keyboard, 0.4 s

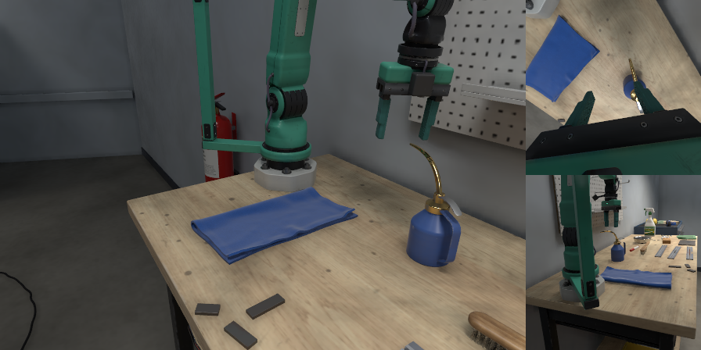R 254 195 657, -4 100 6, 100 4 1, 70. Camera 415, 0 39 92, 100 1 0

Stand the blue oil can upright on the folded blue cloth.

> d33 r3 s28 k2 q4 l1 x1
